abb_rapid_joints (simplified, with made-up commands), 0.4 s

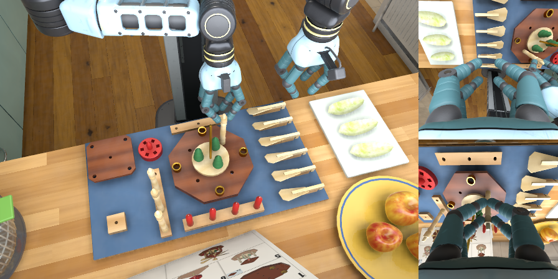R joints 89 10 -91 94 -106 86 165, 461 55 138, 25 4 -97, -17 98 -1, 0, tips 19 -8 130, 19 6 130, -19 13 131, -19 -14 131. L joints 109 51 -98 103 -77 94 -28, 470 212 230, 0 -1 -100, 18 -98 1, 20, tips 19 18 131, 19 -18 131, -19 -17 131, -19 18 131. Torso joints 786. Base. Camera 886 -4 738, -51 4 -86, 8 100 0
T_ROB_R: MoveAbsJ [88.6,9.6,-90.7,94.1,-105.7,85.6,165.1], v10, fine, tool0;
T_ROB_R: g_MoveTo 0.0;
T_ROB_R: Set_thumb [18.8,-8.3,130.0];
T_ROB_R: Set_index [18.6,5.9,130.2];
T_ROB_R: Set_middle [-18.6,12.5,130.8];
T_ROB_R: Set_ring [-18.6,-13.9,130.5];
T_ROB_L: MoveAbsJ [109.1,51.0,-98.2,102.7,-77.0,93.5,-28.5], v10, fine, tool0;
T_ROB_L: g_MoveTo 19.7;
T_ROB_L: Set_thumb [18.6,18.0,131.0];
T_ROB_L: Set_index [18.6,-17.9,130.9];
T_ROB_L: Set_middle [-18.6,-17.5,130.9];
T_ROB_L: Set_ring [-18.6,18.0,130.9];
Set_torso [786.2];
Set_base [0.0,0.0,0.0];

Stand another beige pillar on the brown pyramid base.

T_ROB_R: g_MoveTo 27.3;
T_ROB_R: Set_thumb [18.8,-21.7,131.3];
T_ROB_R: Set_index [18.6,21.1,130.6];
T_ROB_R: Set_middle [-18.6,22.5,130.9];
T_ROB_R: Set_ring [-18.6,-22.9,131.5];
T_ROB_L: g_MoveTo 20.3;
T_ROB_L: Set_thumb [18.6,18.4,131.1];
T_ROB_L: Set_index [18.6,-18.2,131.0];
T_ROB_L: Set_middle [-18.6,-17.8,131.0];
T_ROB_L: Set_ring [-18.6,18.4,131.0];
